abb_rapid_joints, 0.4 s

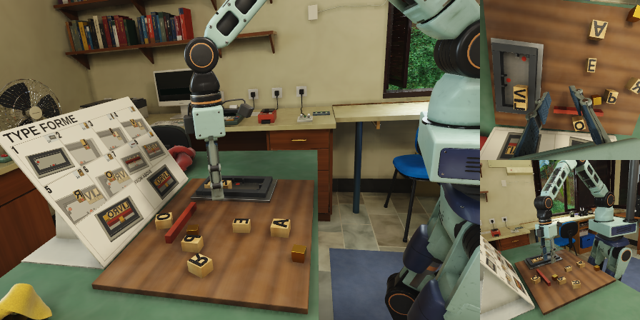R joints -16 41 12 93 -11 47 2, 520 225 960, 0 0 -100, -51 86 0, 47. Torso joints 431. Base. Camera 189 792 1241, 40 -86 -33, -91 -40 -9
MoveAbsJ [-16.2,41.4,11.9,92.6,-10.8,47.1,1.8], vmax, fine, tool0;
g_MoveTo 47.2;
Set_torso [430.6];
Set_base [0.0,0.0,0.0];

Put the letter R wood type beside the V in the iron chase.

MoveAbsJ [-24.1,45.2,17.6,86.3,-16.3,50.8,-8.4], vmax, fine, tool0;
Set_base [0.1,-0.1,0.0];
